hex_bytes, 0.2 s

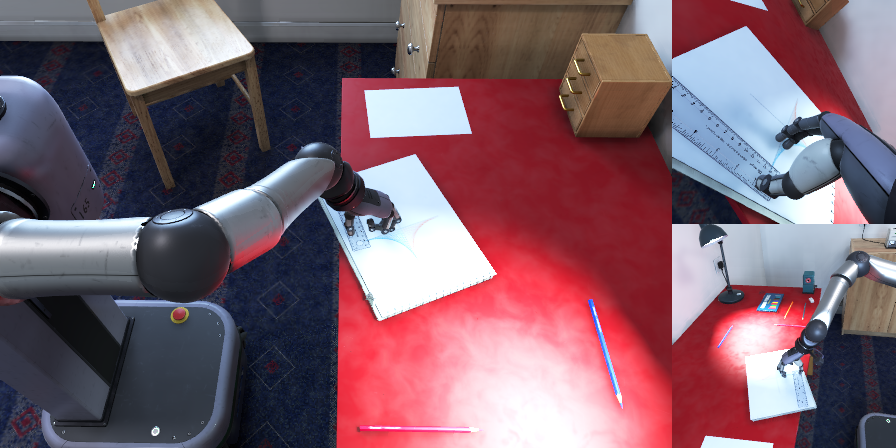R 51 752 542, -7 100 -4, 98 8 20, 44, tips 12 11 105, 20 68 106, 6 68 105, -8 34 55. Camera 1523, 0 81 59, 100 1 0

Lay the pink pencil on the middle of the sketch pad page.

7F47F478A7E281C82973E800800800800800800800800800800800800
